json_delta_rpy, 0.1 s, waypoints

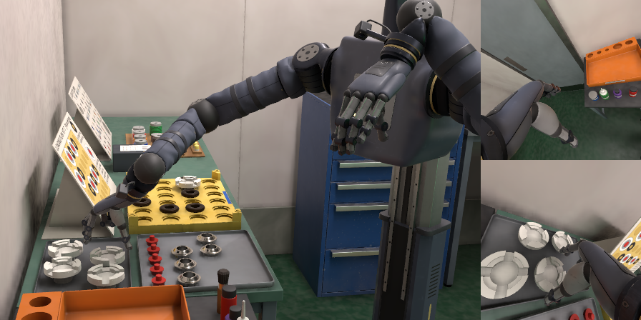R 594 -387 896, 0 0 -100, 54 -84 1, 96, tips 15 -9 124, 24 101 126, 6 103 125, -10 40 66, -21 40 59. L 467 249 1272, 0 0 -100, -100 0 0, 96, tips 15 12 123, 21 -106 124, 4 -106 125, -13 -107 122, -28 -104 102. Base. Camera 1276 875 1524, -63 -72 -28, -76 65 3

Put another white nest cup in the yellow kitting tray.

{"right": {"position": {"x": 0.9, "y": 0.8, "z": -22.2}, "thumb": {"thumb_x": 0.0, "thumb_y": -0.1, "thumb_z": 0.1}, "index": {"index_x": 0.0, "index_y": 0.7, "index_z": -0.2}, "middle": {"middle_x": 0.0, "middle_y": 0.2, "middle_z": 0.0}, "ring": {"ring_x": -0.1, "ring_y": 0.9, "ring_z": -1.0}, "little": {"little_x": 0.3, "little_y": 0.0, "little_z": 0.1}}, "left": {"position": {"x": 0.3, "y": 0.2, "z": -0.2}}, "base": {"forward": 0.1, "left": 0.0, "turn_left": 0.0}}
